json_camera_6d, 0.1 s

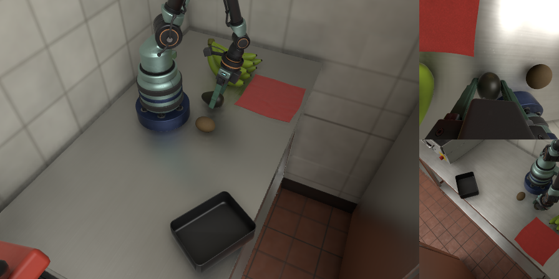R 21 -132 1127, -30 69 65, -41 53 -75, 51. Camera 759, 0 -68 -73
{"arm": {"position": [0.021, -0.132, 1.127], "rotation": [0.862, 0.491, -0.123, -0.406, 0.526, -0.748], "gripper": 0.051}}

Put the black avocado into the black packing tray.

{"arm": {"position": [0.025, -0.153, 1.105], "rotation": [0.862, 0.492, -0.122, -0.406, 0.526, -0.748], "gripper": 0.046}}
